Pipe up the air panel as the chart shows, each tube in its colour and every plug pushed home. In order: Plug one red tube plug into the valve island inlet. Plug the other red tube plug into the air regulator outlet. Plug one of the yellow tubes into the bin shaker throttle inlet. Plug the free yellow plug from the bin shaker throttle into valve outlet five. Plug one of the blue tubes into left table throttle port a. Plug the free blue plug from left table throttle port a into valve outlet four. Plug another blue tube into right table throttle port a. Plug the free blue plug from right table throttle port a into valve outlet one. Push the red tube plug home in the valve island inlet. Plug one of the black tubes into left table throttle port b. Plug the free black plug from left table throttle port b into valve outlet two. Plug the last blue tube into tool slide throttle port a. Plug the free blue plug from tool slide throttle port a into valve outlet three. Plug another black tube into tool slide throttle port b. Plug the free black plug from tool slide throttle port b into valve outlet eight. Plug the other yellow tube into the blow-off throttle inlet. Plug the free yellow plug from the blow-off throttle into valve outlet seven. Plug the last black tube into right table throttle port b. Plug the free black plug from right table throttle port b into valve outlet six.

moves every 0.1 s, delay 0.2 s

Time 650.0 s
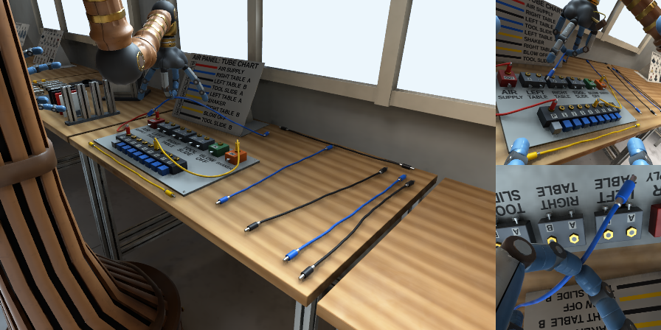C527 R434583564500600499512501599000t500491666i621500675m500508666r379500674e427535463 L337564544598498518504405468196t500610679i610500679m500391679r391500679e287495455

hold
hold
hold
hold
R502500502499501497500m500490492
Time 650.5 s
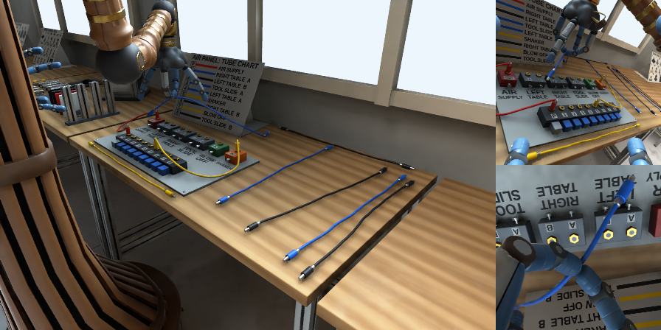C527 R434583564500600499512501599000t500491666i621500675m500508666r379500674e427535463 L337564544598498518504405468196t500610679i610500679m500391679r391500679e287495455

R503499505499503494500t500510492i499500500m500486489r501500501
R504499509498505492500i497500501r503500501
R505498512498506490500i496500501r504500502
R505498513498506489500i496500502
R504498512498506488500r503500501
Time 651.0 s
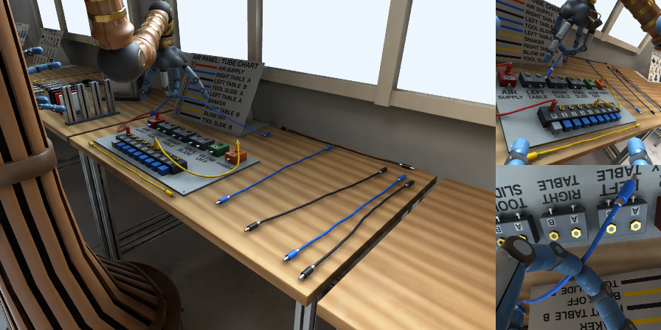C527 R435583566507600497516502599000t500491666i620500675m500508666r379500675e427534467 L337564543598498518504405468196t500610679i610500679m500391679r391500679e287495455

R505499511497506488500e495494521
R505498511497506489500
R505498512498506489500
R505498511498506489500
R504499508498505491500
